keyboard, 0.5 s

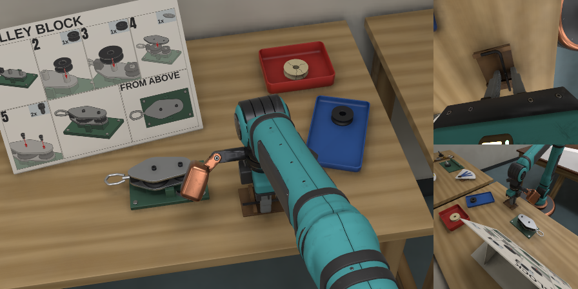R 31 1019 773, 1 100 0, 12 0 -99, 22. Base. Camera 1877, -5 74 67, 100 6 0

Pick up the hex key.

> x22
